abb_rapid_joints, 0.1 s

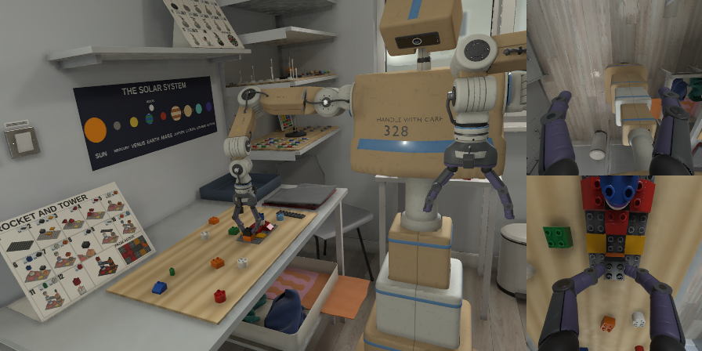R joints 7 97 -48 106 -48 -4 10, 190 -562 56, 0 -1 -100, -1 100 -1, 25, tips 0 -21 145, 0 21 146. L joints 114 10 -101 91 -83 23 -100, 391 120 280, 0 0 -100, 0 -100 0, 126, tips 0 75 146, 0 -74 147. Torso joints 547. Base. Camera 1194 103 591, -83 -48 -27, -47 88 -10
T_ROB_R: MoveAbsJ [7.1,97.0,-47.9,105.7,-48.2,-4.0,10.3], vmax, fine, tool0;
T_ROB_R: g_MoveTo 25.3;
T_ROB_R: Set_thumb [0.0,-20.9,145.5];
T_ROB_R: Set_index [0.0,21.0,145.8];
T_ROB_L: MoveAbsJ [114.1,10.1,-100.6,90.9,-83.4,22.9,-100.1], vmax, fine, tool0;
T_ROB_L: g_MoveTo 126.1;
T_ROB_L: Set_thumb [0.0,74.6,146.0];
T_ROB_L: Set_index [0.0,-74.1,146.5];
Set_torso [546.9];
Set_base [0.0,0.0,0.0];

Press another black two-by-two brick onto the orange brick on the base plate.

T_ROB_R: MoveAbsJ [7.0,97.0,-48.1,105.8,-48.0,-4.1,10.4], vmax, fine, tool0;
T_ROB_R: g_MoveTo 10.6;
T_ROB_R: Set_thumb [0.0,-4.4,139.5];
T_ROB_R: Set_index [0.0,-4.6,135.3];
T_ROB_L: MoveAbsJ [114.1,10.3,-100.6,91.1,-83.4,22.9,-100.0], vmax, fine, tool0;
